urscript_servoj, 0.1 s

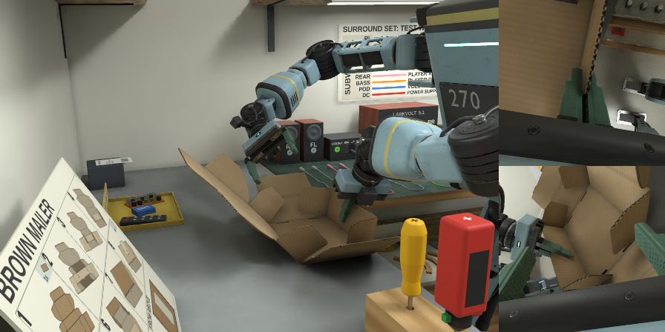R joints 105 61 -119 88 -11 55 -65, 476 -252 959, 2 90 -43, 70 -32 -64, 110. L joints 84 13 -99 107 52 -57 8, 353 -107 859, 13 -47 -87, -99 2 -15, 3. Torso joints 478. Base. Camera 819 807 1230, -25 -94 -24, -96 26 -3
servoj([1.8395, 1.0696, -2.0706, 1.5274, -0.1863, 0.9564, -1.1278]) # right
rq_move(0) # right
servoj([1.4633, 0.2222, -1.7245, 1.8663, 0.9061, -0.9996, 0.1471]) # left
rq_move(249) # left
set_torso([0.478])
set_base([0.000, 0.000, 0.0000])

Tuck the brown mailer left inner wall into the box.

servoj([1.8392, 1.0695, -2.0703, 1.5266, -0.1858, 0.9572, -1.1281]) # right
servoj([1.4725, 0.2187, -1.7046, 1.8031, 1.0638, -0.9755, 0.0571]) # left
rq_move(255) # left
